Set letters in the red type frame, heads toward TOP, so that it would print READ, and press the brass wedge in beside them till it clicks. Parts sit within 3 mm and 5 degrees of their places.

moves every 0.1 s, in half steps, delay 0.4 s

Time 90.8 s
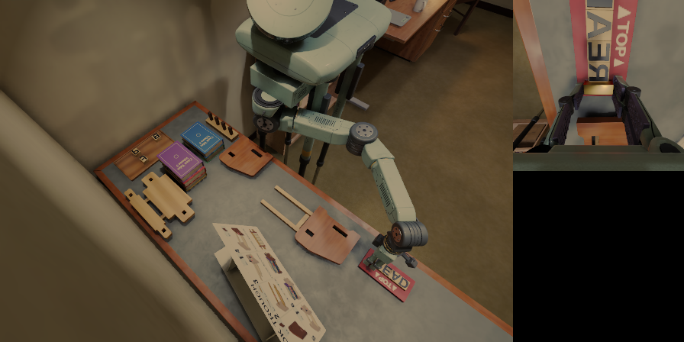C558 R603740306497600496434495425047e591685397

R500502502502500498500
R500502500504498496500
R500502500
R500502500504500498500
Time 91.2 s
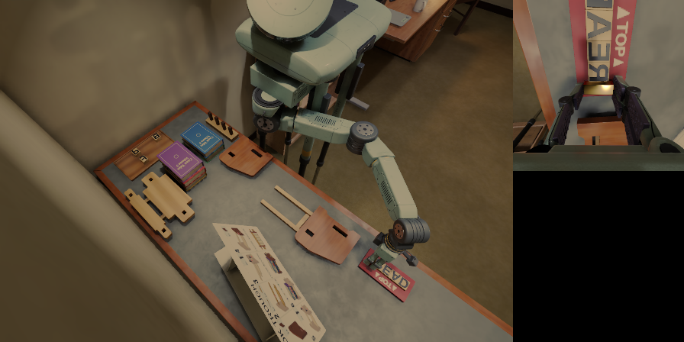C558 R603740307495600494433492426047e592686399

hold
R500500502502500498500
R500500500502500498500
R500502498506500496500
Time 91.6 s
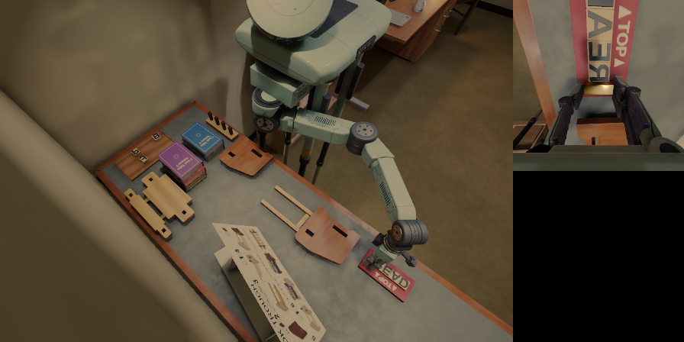C558 R603741307496600496434494425047e592686399

R498504498506500496500
R498504498504500496500
hold
R500500498
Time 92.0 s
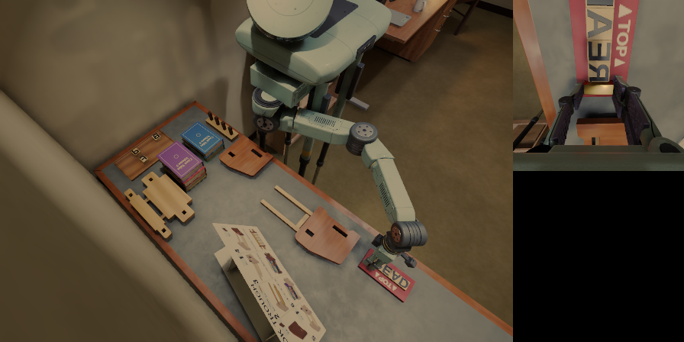C558 R603741306498600498434497425047e591685398

hold
hold
R500504500
R500510500
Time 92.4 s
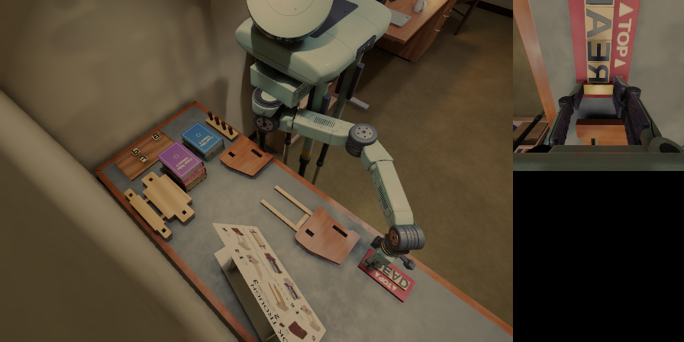C558 R602742306500600500434500425047e590685396

R500514500
R500514500
hold
R500510498
R500504498
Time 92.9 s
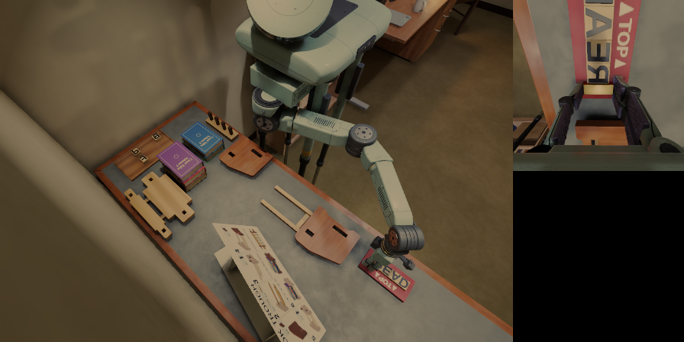C558 R602743306500600500434500425047e590685396

R500498500
R500496500
R500492500
hold
